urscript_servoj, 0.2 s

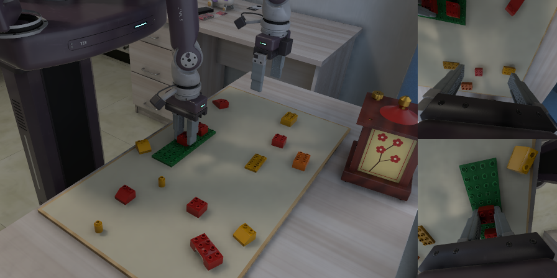R joints -47 48 35 90 1 7 -46, 298 65 37, 0 0 -100, -100 -2 0, 31. L joints 10 32 23 105 0 20 -10, 414 252 169, 0 0 -100, 0 100 0, 94. Torso joints 751. Base. Camera 791 -567 583, -46 69 -57, 81 58 5
servoj([-0.8163, 0.8410, 0.6064, 1.5760, 0.0235, 0.1173, -0.7972]) # right
rq_move(172) # right
servoj([0.1729, 0.5502, 0.3957, 1.8412, 0.0007, 0.3557, -0.1736]) # left
rq_move(0) # left
set_torso([0.751])
set_base([0.000, 0.000, 0.0000])

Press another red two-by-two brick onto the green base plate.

servoj([-0.8229, 0.8432, 0.6128, 1.5799, 0.0073, 0.1067, -0.7749]) # right
rq_move(254) # right
servoj([0.1727, 0.5478, 0.3960, 1.8435, 0.0004, 0.3550, -0.1731]) # left
set_base([0.000, 0.000, -0.0001])
